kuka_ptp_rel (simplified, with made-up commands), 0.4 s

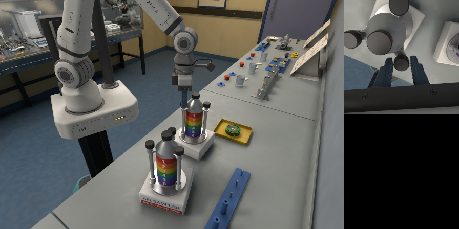R joints -46 17 119 0 44 -12, 366 316 237, 0 0 -100, 85 -53 0, 30. Torso joints 556. Base. Camera 895 -47 613, -72 42 -56, 51 86 0

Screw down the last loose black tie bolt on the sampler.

PTP_REL {A1 0.01, A2 -0.01, A3 0.00, A4 0.03, A5 -0.01, A6 -0.24}
GRIP(19.7)
